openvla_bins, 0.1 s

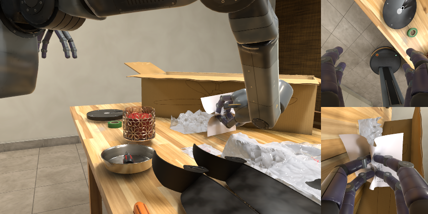R 240 23 996, -32 21 92, -13 -98 17, 0, tips 22 -11 174, 22 7 172, -22 10 174, -22 -8 173. L -461 -228 1155, 0 98 18, 92 7 -38, 151, tips 22 88 176, 22 -88 176, -22 -88 176, -22 88 176. Camera 296, 0 -98 -18

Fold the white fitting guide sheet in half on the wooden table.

130 134 123 126 128 128 0 128 128 128 128 128 128 128 128 128 128 128 128 128 128 128 128 128 128 255 128 128 128 128 128 128 128 128 128 128 128 128
